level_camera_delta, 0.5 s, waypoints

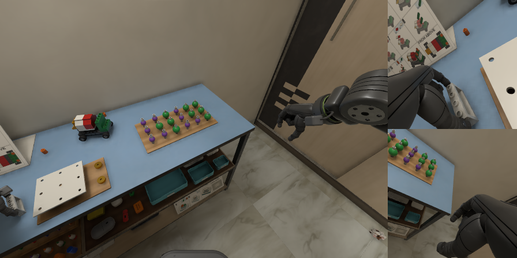R 270 316 300, 1 100 0, -17 1 98, 26, tips 13 13 105, 13 66 105, 5 37 62, -8 33 56, -18 33 50. L -561 488 150, 0 100 0, 77 0 -64, 39, tips 12 -3 105, 13 -73 105, 5 -36 56, -8 -34 51, -17 -33 46. Base. Head 0 46. Camera 521, 0 72 70, 100 0 0

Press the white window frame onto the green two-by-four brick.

R500500500500500500499t500500500i500499500r500501499l500500500 L523417520500512500485t501479499i501520498m500499497r500499497l500499497 B500500500
